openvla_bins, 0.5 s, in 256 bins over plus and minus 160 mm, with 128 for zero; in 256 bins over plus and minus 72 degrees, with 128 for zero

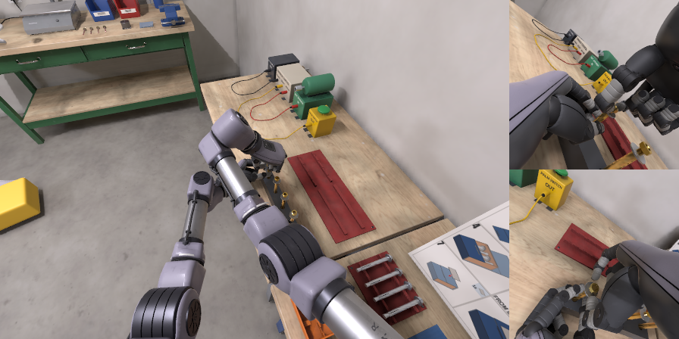R 46 -7 720, 0 62 79, 98 -15 12, 14, tips 15 26 108, 23 66 109, 5 43 68, -11 41 60, -27 38 55. L 43 8 743, 99 8 14, 2 78 -62, 3, tips 15 -38 124, 21 -56 125, 5 -56 124, -12 -43 55, -28 -40 51. Base. Head -16 52. Camera 1457, 0 -62 -78

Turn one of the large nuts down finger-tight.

128 127 128 128 84 73 33 129 129 128 128 126 128 128 128 131 128 127 130 128 128 130 128 128 128 128 128 128 0 128 128 128 128 128 128 128 128 128 128 128 128 128 128 128 128 128 128 128 128
